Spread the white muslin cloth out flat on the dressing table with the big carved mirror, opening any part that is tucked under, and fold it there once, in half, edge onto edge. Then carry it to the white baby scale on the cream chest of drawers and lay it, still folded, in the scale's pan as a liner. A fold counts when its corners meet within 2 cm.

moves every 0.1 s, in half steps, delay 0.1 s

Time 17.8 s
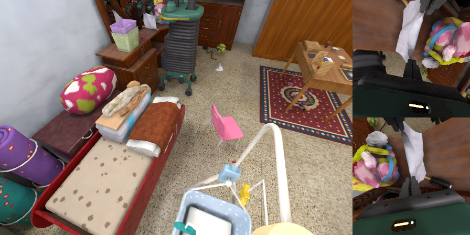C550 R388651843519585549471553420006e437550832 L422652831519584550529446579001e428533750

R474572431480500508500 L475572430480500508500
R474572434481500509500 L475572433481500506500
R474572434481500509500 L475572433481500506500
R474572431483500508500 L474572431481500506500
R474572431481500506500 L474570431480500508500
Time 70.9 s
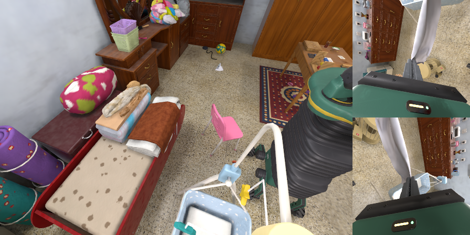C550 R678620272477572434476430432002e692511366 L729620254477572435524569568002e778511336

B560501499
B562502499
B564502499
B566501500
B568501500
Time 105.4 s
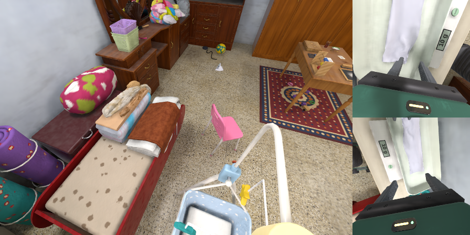C550 R195626197465593512412463530091e274524146 L164654149496600501594504467052e208559086

L523432498506500519517
L533420494508500523500
L541416491509500524504
L547420489509500524500
L547430489508500523500
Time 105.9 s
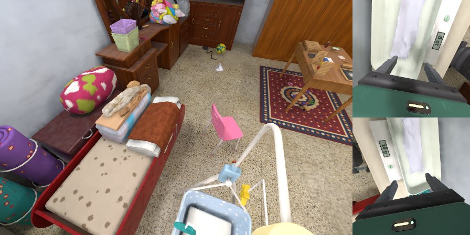C550 R195626197465593512412463530091e274524146 L170637148478597508592523468088e218538079

L537450493505500517500e550452483
L526468495502500511500
L511484498
L504492499500500500505
hold
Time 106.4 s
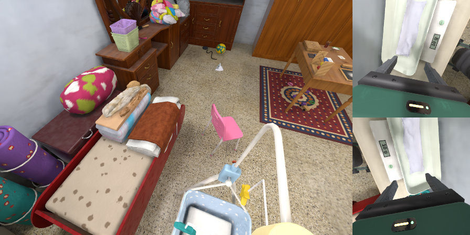C550 R196626197465593512412463530091e273524146 L178626147464592512587538470088e231525075

hold
L501498499500500500497
hold
hold
hold
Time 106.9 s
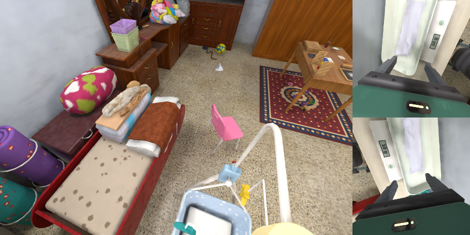C550 R196626197465593512412463530091e273524146 L178626147465593512588537470090e231525075

hold
hold
hold
hold
hold
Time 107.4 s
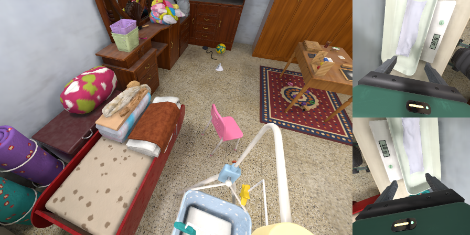C550 R196626197465593512412463530091e273524146 L178626147465593512588537470090e231525075

hold
hold
hold
hold
hold
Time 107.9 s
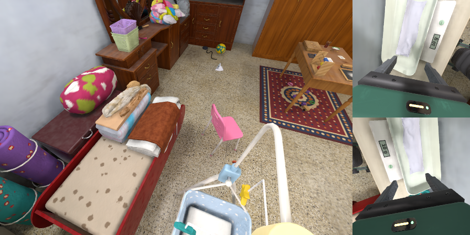C550 R196626197465593512412463530091e273524146 L178626147465593512588537470090e231525075

done
